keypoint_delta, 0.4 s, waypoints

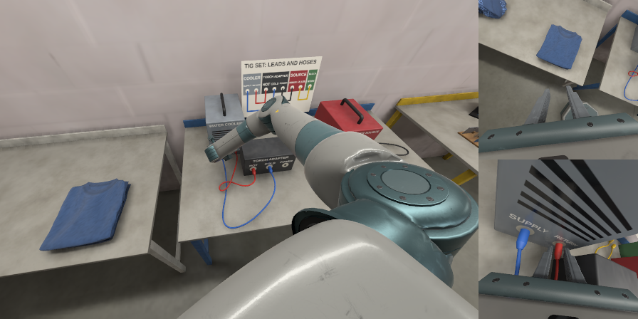R -23 762 704, 33 66 68, 83 -55 12, 28. L -588 427 12, -8 92 38, 77 -18 61, 42. Base. Head -37 50. Camera 1648, 0 77 64, 100 0 0

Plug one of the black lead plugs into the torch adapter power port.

R485457464497503498504498499 L500500500500500501500500501 B500500500 E500500
